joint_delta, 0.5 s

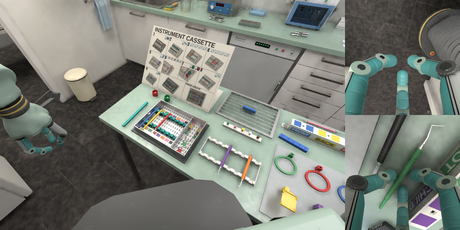R joints 75 98 -118 40 -76 78 137, 100 -833 11, 0 -1 -100, 70 -71 0, 24, tips 0 -19 147, 17 10 146, -18 10 146. L joints 101 59 -99 119 -118 106 -66, 419 289 144, 0 0 -100, -4 -100 0, 20, tips 0 18 146, 16 -9 147, -15 -9 147. Torso joints 413. Base. Head -11 49. Camera 100 -17 561, 65 -13 -75, -20 -98 0

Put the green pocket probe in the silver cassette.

R501499497499503499499484t500507500i493496500m507495500 L500500500500500500500501t500501501i499500500m500500500 B500500500
